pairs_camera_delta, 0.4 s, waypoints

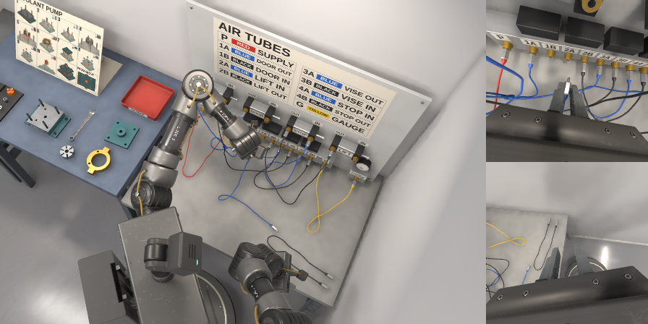R 149 360 1406, 43 45 78, -12 89 -44, 28. L 49 -55 1787, 21 -1 98, 87 46 -18, 12. Base. Camera 1692, 5 -44 -90

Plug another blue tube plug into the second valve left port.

R: position x=+0 y=+0 z=+0 | L: position x=+11 y=-11 z=+50 rotation rx=+2.6 ry=-0.3 rz=-3.6 grip=-12 | base forward=+0 left=+0 turn_left=+0.0
